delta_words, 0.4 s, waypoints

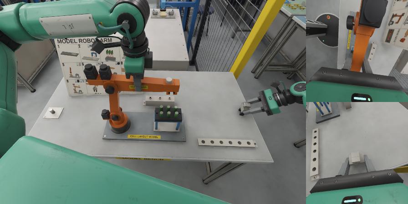R 458 581 412, -69 71 14, 20 0 98, 43. L -47 337 338, 0 100 0, 4 0 100, 28. Base. Head 17 52. Camera 623, 0 79 61, 100 0 0

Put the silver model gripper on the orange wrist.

R left 2 up 14 near 1 tipnear 1 cw 2 close 10 L right 0 tipaway 0 close 28 E499500
